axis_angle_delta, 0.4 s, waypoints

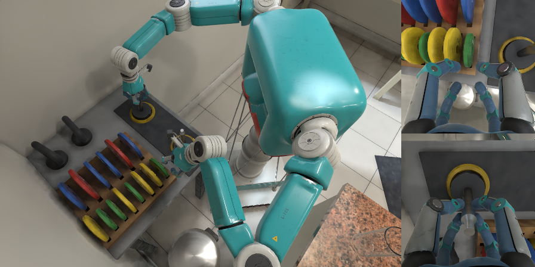R 554 -118 855, 0 0 -100, 5 100 0, 20, tips 0 -17 122, 17 0 122, 0 16 121, -16 0 121. L 424 194 906, 50 -20 -84, -5 -98 21, 35, tips 0 24 123, 24 0 123, 0 -24 123, -24 0 123. Base. Camera 382 499 1670, -7 -47 -88, -99 11 2

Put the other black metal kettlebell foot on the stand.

right position: 0.0 0.0 0.0; gripper: 0.0; thumb: 0.0 1.4 -0.7; index: -2.0 0.0 -1.0; middle: 0.0 -2.0 -1.0; ring: 2.0 0.0 -1.0
left gripper: 3.5; thumb: 0.0 0.0 -0.1; index: 0.0 0.0 0.0; middle: 0.0 0.0 0.0; ring: 0.0 0.0 0.0
base: 0.0 0.0 0.0
